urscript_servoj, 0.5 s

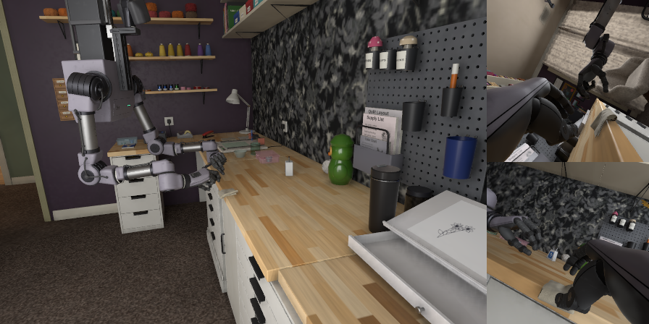R joints -11 -3 109 64 -39 -54, 481 -92 55, 50 52 -69, 68 25 68, 44, tips 15 18 124, 23 76 125, 5 77 125, -11 40 66, -27 38 60. L joints 11 6 82 98 -73 -113, 512 53 73, 49 -71 -50, 16 64 -75, 19, tips 15 -30 124, 22 -63 126, 5 -64 125, -11 -40 66, -27 -38 59. Torso joints 502. Base. Camera 660 -1365 495, -2 97 -26, 100 2 -4
servoj([-0.1927, -0.0529, 1.8974, 1.1231, -0.6878, -0.9410]) # right
rq_move(139) # right
set_thumb([0.015, 0.018, 0.124]) # right
set_index([0.023, 0.076, 0.125]) # right
set_middle([0.005, 0.077, 0.125]) # right
set_ring([-0.011, 0.040, 0.066]) # right
set_little([-0.027, 0.038, 0.060]) # right
servoj([0.1866, 0.1022, 1.4396, 1.7111, -1.2817, -1.9761]) # left
rq_move(206) # left
set_thumb([0.015, -0.030, 0.124]) # left
set_index([0.022, -0.063, 0.126]) # left
set_middle([0.005, -0.064, 0.125]) # left
set_ring([-0.011, -0.040, 0.066]) # left
set_little([-0.027, -0.038, 0.059]) # left
set_torso([0.502])
set_base([0.000, 0.000, 0.0000])

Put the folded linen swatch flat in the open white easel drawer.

servoj([-0.2476, 0.0077, 1.8080, 1.6124, -0.5397, -1.4568]) # right
rq_move(138) # right
set_ring([-0.011, 0.040, 0.065]) # right
set_little([-0.027, 0.038, 0.059]) # right
servoj([0.1860, 0.1019, 1.4403, 1.7107, -1.2807, -1.9764]) # left
rq_move(205) # left
set_thumb([0.015, -0.031, 0.124]) # left
set_ring([-0.012, -0.040, 0.065]) # left
set_base([0.000, 0.000, 0.0002])
